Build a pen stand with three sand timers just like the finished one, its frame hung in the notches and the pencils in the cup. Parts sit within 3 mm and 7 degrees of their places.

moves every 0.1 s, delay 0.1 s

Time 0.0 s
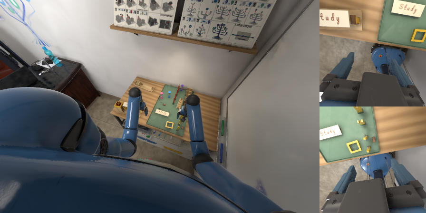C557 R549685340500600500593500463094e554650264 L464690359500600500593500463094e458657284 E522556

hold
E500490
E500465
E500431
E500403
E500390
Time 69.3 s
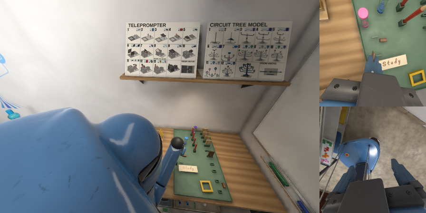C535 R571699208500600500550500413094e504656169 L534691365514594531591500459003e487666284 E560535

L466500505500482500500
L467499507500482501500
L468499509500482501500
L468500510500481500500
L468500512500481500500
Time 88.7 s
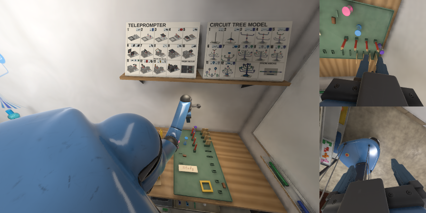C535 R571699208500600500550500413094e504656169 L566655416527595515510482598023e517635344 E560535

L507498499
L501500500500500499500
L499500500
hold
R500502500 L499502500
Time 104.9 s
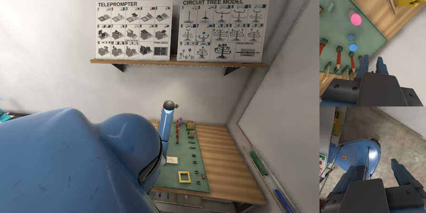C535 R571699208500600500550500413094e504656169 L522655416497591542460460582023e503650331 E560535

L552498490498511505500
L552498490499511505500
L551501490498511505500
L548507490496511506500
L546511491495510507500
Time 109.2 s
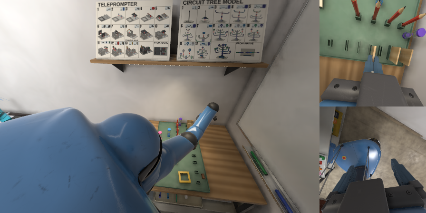C535 R571699208500600500550500413094e504656169 L575665405475595516512487598004e537627338 E560535

L492485508513503492500
L486480511514504494500
L480476514514506496500
L475473516514508498500
L468470519513509500500
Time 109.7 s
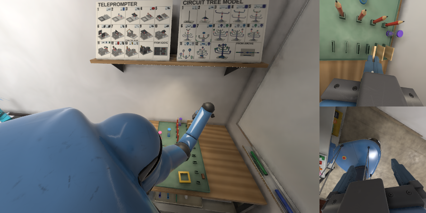C535 R571699208500600500550500413094e504656169 L567655410488591540517463591004e528639333 E560535

L463468520512510503500
L463469518509510506500
L464475515504509509500
L462485515501509511500
L459495516500510511500
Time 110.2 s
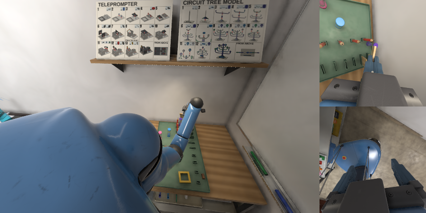C535 R571699208500600500550500413094e504656169 L548640420489583555537452579004e520641336 E560535

L453499516499512512500
L450499516499513513500
L448499515498514512500
L448500513497514512500
L448500512497515512500
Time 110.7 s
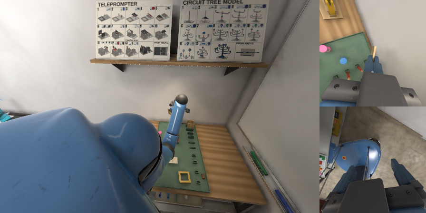C535 R571699208500600500550500413094e504656169 L521639429484581557565466568004e507644339 E560535

L448500511496515511500
L447500510495515510500
L446499508495515509500
L446500507495516508500
L446500505494516508500
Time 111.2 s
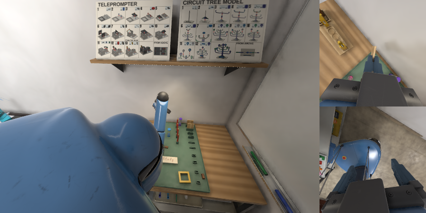C535 R571699208500600500550500413094e504656169 L492639434485582555587485547004e492643343 E560535

L446500504494516507500
L446500502493516506500
L446500501493516505500
L447500500494516504500
L447500498494516503500
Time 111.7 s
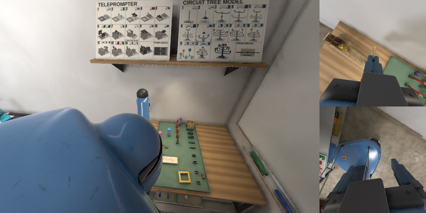C535 R571699208500600500550500413094e504656169 L462640436491587548598500519004e475639347 E560535

L447500496493516502500
L449501495494516501500
L452503494494515501500
L462510495495512500500
L472517496496508499500
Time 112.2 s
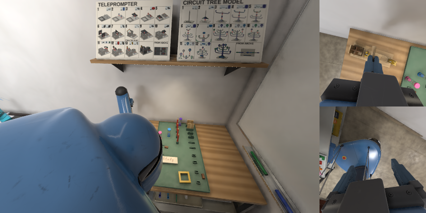C535 R571699208500600500550500413094e504656169 L435641434502592538599503489004e458630349 E560535

L480528497497506499500
L486537497497504500500
L493545498498502500500
L498546499
L500537500
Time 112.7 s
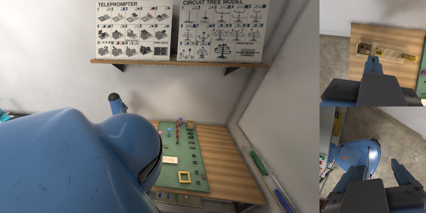C535 R571699208500600500550500413094e504656169 L427663432507594533598500480004e456634345 E560535

L500525500
L500512499
L500503499
hold
hold
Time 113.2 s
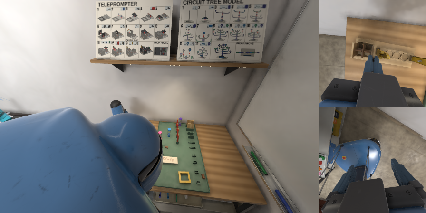C535 R571699208500600500550500413094e504656169 L426670432506594533598500481004e456636344 E560535

L499501501
L498503501
L497503501500501499500
L498503500
L499504500
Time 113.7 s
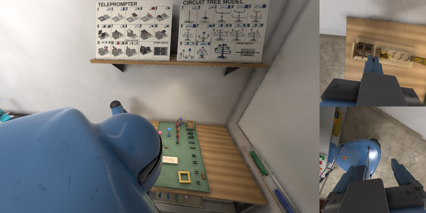C535 R571699208500600500550500413094e504656169 L426671433507594533598499480004e456636344 E560535

L500506500
L500506500
L500506500
L500505500
L500504500
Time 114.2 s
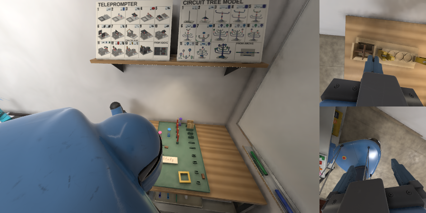C535 R571699208500600500550500413094e504656169 L425674433507594533598499480004e456636343 E560535

hold
hold
L500501500500500500514
L500501500500500500509
hold
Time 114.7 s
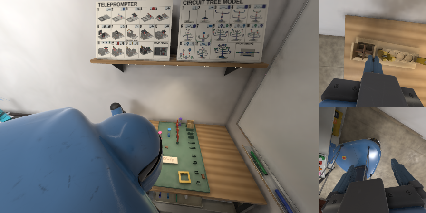C535 R571699208500600500550500413094e504656169 L425675433507594534598500480004e456636343 E560535

hold
hold
hold
L500498499
L500492500
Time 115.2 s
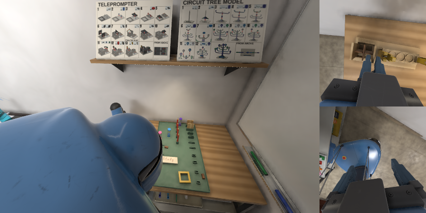C535 R571699208500600500550500413094e504656169 L425675433507594533598500480013e456636343 E560535

L500485500
L500479500
L502476500
L510475500500503500500
L521477500500506500510
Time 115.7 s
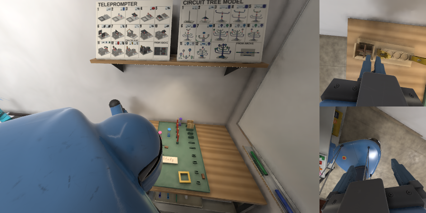C535 R571699208500600500550500413094e504656169 L427664433508594533598500478013e456634345 E560535

L535482499501510500500
L548488499502514499500
L554493499502515499500
L555496499501516499500
L556498498501516499500
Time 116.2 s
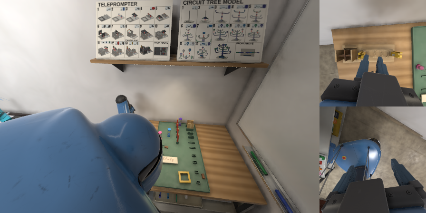C535 R571699208500600500550500413094e504656169 L449658432516593533591500458023e465639345 E560535

L556499498502516499500
L555499498502516499500
L555498498501516498500
L555498498501516498500
L555498498501516498500
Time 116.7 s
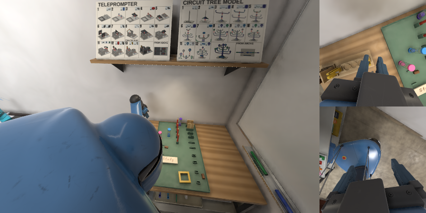C535 R571699208500600500550500413094e504656169 L480657431527592529573500432023e477641345 E560535

L555498498501516498500
L555498498501516498500
L555498498501516498500
L555498497501516498500
L555498497501516498500
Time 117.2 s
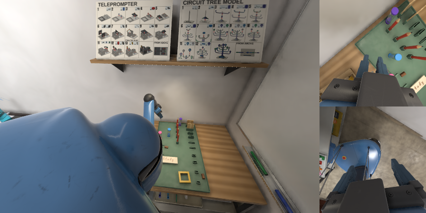C535 R571699208500600500550500413094e504656169 L510656430538590521550500413023e488640347 E560535

L555498497501516498500
L555497497501516498500
L554498497501515498500
L551498497501515498500
L548501497500514498500
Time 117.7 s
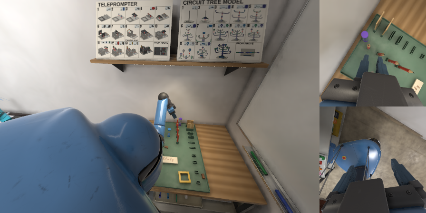C535 R571699208500600500550500413094e504656169 L543655428546589509518500402023e501634351 E560535

L547508498500513498500
L547515497501513498500
L545521497501513498500
L540523497500512498500
L528521498500508498500
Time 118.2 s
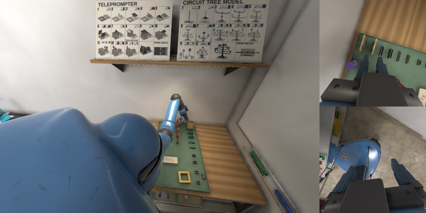C535 R571699208500600500550500413094e504656169 L566663426549587498496500400023e512626354 E560535

L516517499501505499500
L506510500
hold
hold
hold
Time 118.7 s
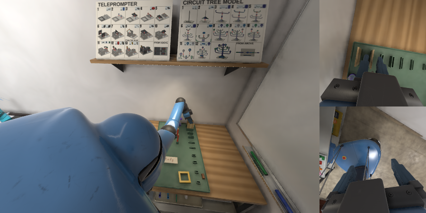C535 R571699208500600500550500413094e504656169 L573669426550587495489501401023e514624355 E560535

L500507500
L500515500499500500500
L500515500
L499511501
L499506500
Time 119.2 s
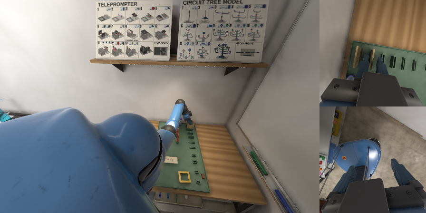C535 R571699208500600500550500413094e504656168 L573674426550586494489500401023e514623355 E560535

hold
hold
L500500499500500500477
hold
L500500500
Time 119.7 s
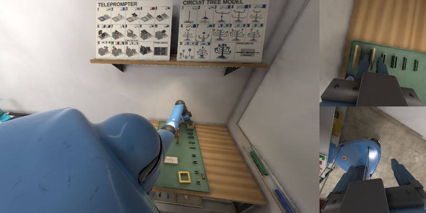C535 R571699208500600500550500413094e504656169 L572675426550586494489500401023e514624355 E560535

hold
hold
hold
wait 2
L500492500
L500485500
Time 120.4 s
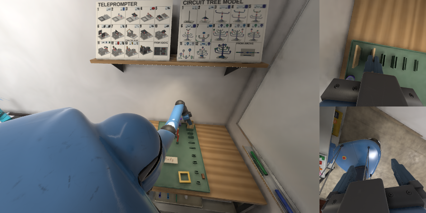C535 R571699208500600500550500413094e504656169 L572675426550586494489500401004e514623355 E560535

L500479500
L498474500500499500500
L491467502500494500500
L482463503500489500500
L475464504500485500500
